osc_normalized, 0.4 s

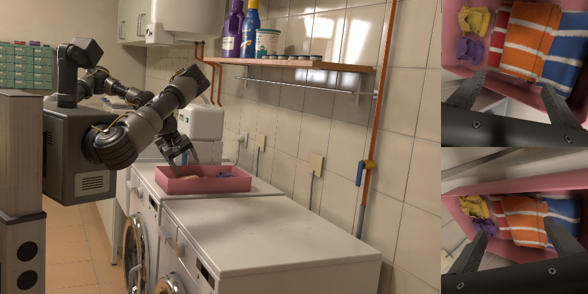R 568 -23 968, 58 -6 -82, -74 38 -55, 82. L 628 100 968, 40 -40 -82, -75 38 -55, 82. Base. Camera -613 -1307 1375, 72 67 -18, 69 -72 8

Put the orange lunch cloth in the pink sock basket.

[-0.025, -0.032, 0.152, -0.014, -0.038, 0.001, -0.61, -0.040, -0.003, 0.149, -0.015, -0.037, -0.001, -0.60, 0.000, 0.000, 0.000]
